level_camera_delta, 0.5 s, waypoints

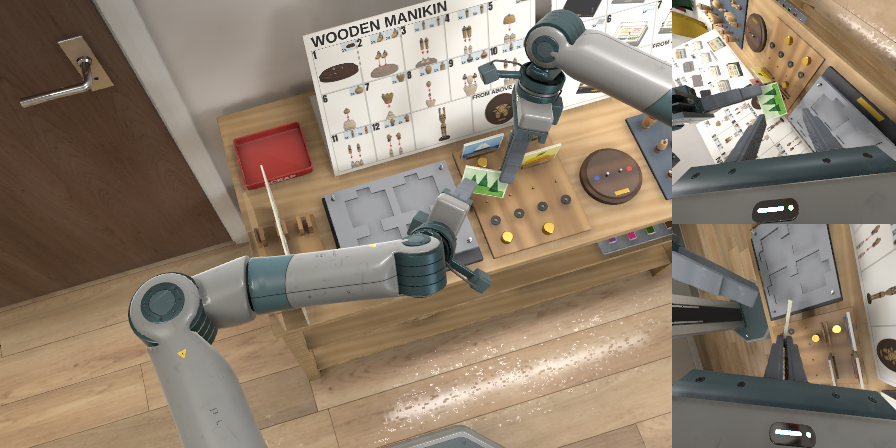R 243 1084 493, -14 90 -42, 12 43 89, 4. L 155 1068 429, 34 71 62, -34 71 -62, 68. Base. Camera 1233, -5 94 35, 100 5 0

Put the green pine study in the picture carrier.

R464496463462535505496 L500500500500500500500 B500500500
